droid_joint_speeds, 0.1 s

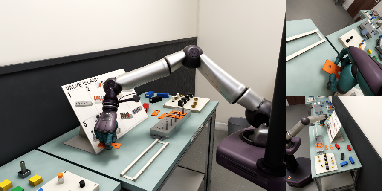R joints -24 54 43 65 4 64 -84, 373 492 43, 0 0 -100, -70 72 0, 17, tips 17 24 107, 18 67 108, 7 45 62, -10 42 56, -22 42 51. Torso joints 549. Base. Camera -299 829 472, 77 -57 -29, -60 -80 -3

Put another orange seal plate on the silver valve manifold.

[0.58, -0.47, 0.08, 0.59, 0.22, -0.04, -0.09, 0.99, 0.000, 0.000, 0.000, 0.000, 0.000, 0.000, 0.000, 0.000, 0.000, 0.000, 0.000, 0.000, 0.000, 0.000, 0.000, 0.001, 0.000, 0.000, 0.00]
